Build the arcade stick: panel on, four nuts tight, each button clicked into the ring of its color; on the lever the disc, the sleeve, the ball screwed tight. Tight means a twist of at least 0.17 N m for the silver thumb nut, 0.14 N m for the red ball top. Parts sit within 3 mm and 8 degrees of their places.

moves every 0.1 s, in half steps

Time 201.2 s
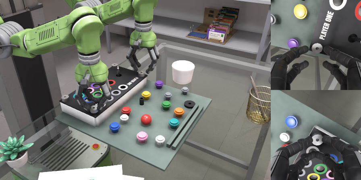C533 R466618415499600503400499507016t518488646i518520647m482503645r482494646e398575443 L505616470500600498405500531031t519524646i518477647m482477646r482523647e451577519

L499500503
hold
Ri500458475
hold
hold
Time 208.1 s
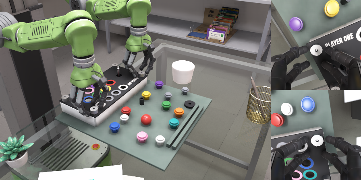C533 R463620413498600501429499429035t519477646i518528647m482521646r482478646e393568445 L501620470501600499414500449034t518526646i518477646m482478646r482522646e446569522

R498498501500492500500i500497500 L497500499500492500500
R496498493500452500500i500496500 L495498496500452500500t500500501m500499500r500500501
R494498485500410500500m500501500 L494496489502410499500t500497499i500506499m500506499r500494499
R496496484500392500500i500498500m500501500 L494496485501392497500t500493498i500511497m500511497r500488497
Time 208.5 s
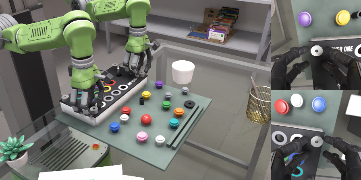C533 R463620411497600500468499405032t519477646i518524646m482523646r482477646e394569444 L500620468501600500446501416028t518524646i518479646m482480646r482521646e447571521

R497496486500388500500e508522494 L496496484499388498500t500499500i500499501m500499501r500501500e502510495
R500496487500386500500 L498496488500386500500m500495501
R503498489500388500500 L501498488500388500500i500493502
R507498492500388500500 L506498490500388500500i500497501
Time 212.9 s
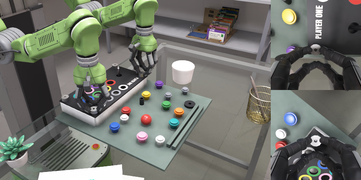C533 R464620414498600502400498493011t519487646i518514646m482502646r482494645e398580443 L506620470499600498418500557011t519513646i518486646m482498645r482505645e451580519

R503500501500520500500t500526486i500463478m500465474r500534476 L502498499500520500500t500474485i500536478m500534475r500466476
R505500502499538498500i500463477 L504500495499538498500t500473485i500537478
R509498500499554498500 L505500493499554498500
R512500496500570500500t500525486i500463477m500465473r500534476 L506500490500568500500r500465475
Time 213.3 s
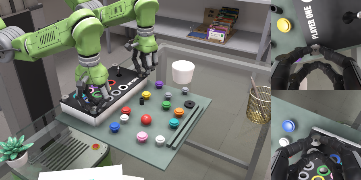C533 R466620415500600502403499526010t519488646i518514646m482504646r482499641e399579443 L507620469499600499441501581010t519512646i518486646m482501644r482507646e452579518

R512500493500580500500m500464472r500531479 L505500488500580500500r500464474
R511500492500584500500r500529482 L504500486500584500500m500530478
R509502491500586500500m500463473 L501500486500586500500m500527481
R507502487499586498500m500462473 L500500487499586498500
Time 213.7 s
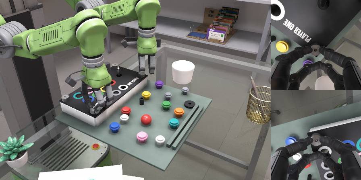C533 R469620414501600502439499579010t519488645i518514646m482505646r482499641e401575442 L509620466498600500502500600010t519512646i518486646m482503641r482508646e453575516

R504502486499586498500 L497498486499586498500
R501500486500586500500e501494497 L492500486500586500500r500462475e498480496
R499500485500586500500m500462472r500528481 L491500487498586501500m500528480
R499500485500586500500 L490500490498584501500m500528482
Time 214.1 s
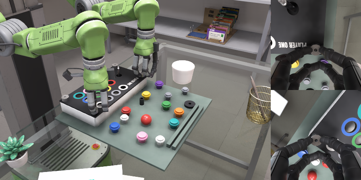C533 R470620412502600501499499600010t519488645i518514646m482505646r482500641e402572441 L508620463498600501562501578010t519512646i518486646m482503641r482508646e453572516

R496502484500586500500 L486500491500584500500
R492500486499586498500r500528482 L485500492500586500500
R491500487499586498500 L484500495500586500500
R489500488500586500500 L483500498500586500500m500527481
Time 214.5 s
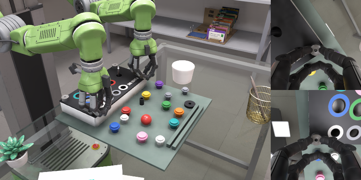C533 R470620409503600500561498579010t519488645i518514646m482505646r482500641e401569440 L506620461500600502597500524010t519512646i518486646m482504641r482509646e452569516

R486500491500586500500 L483500498498586501500r500461474
R486500494498586501500e492494502 L482500500499586503500e496498505
R485502497498586501500 L482498505501584502500
R486502499500586500500e492506502 L484498508500584500500r500461473
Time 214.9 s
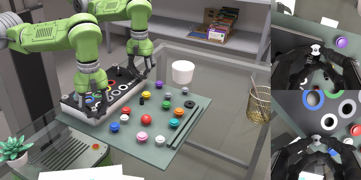C533 R468620407501600498597499525010t519488645i518514646m482505646r482500641e399567441 L502620461500600502592500460010t519511646i518485646m482505641r482510647e450568517

R482502500500586500500e490510503 L484498508500586500500e490498510
R483500502500586500500e488508504 L486498512500586500500i500539477e491504509
R482500505500586500500e489502506 L490500515501586502500e493504508
R484500508500586500500e489502506 L492502515501586502500e493504508
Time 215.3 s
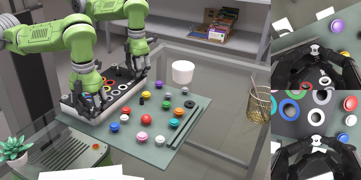C533 R465620406500600498592499460010t519488645i518514646m482505646r482500642e397568442 L500620463501600501548501412010t519510645i518485646m482505641r482510647e448568519

R487500509500586500500e489506506 L495502516500586500500e494500510
R488500511500586500500e491504505 L498500517500586500500e495502507
R489500513501586502500e492500506 L500500516500586500500e497504506
R492500515501584502500e494502506 L501502515500584500500e498504505
